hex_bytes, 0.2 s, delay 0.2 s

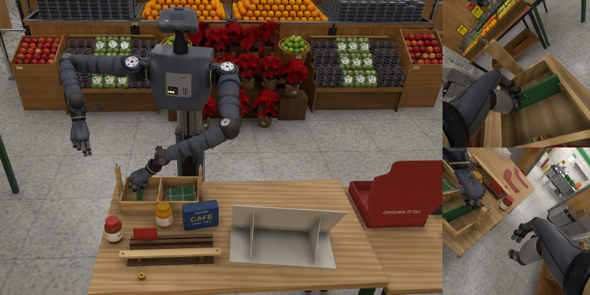R -572 986 1420, 0 100 0, 29 0 -96, 22, tips 15 28 124, 23 65 126, 6 66 125, -10 40 66, -22 39 60. L -347 1151 1356, -8 100 0, 99 8 12, 0, tips 15 -38 123, 24 -51 125, 6 -53 124, -10 -43 56, -22 -42 51. Base. Camera 1231, 1 56 83, 100 -2 0

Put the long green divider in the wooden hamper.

800800800800800800C4B800800800800800800800800800800800800800800800800800800800800800EE67FC8298068017D78048027D9804800800800800800800800800800
